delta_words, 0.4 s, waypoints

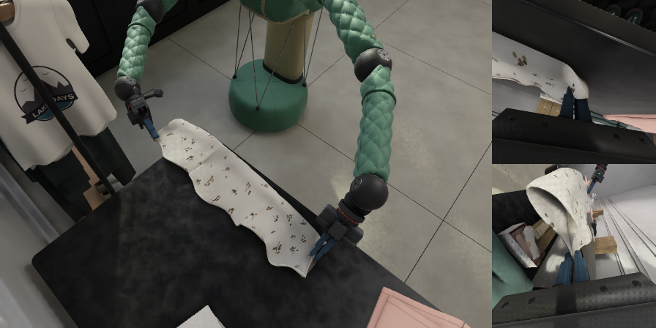R -286 846 662, 54 22 -81, 12 -97 -19, 5. L 196 827 267, -54 68 -50, 76 12 -64, 4. Camera 1680, 1 84 55, 100 -2 0

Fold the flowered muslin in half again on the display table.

R right 0 close 5 L up 4 near 1 tipaway 0 close 4
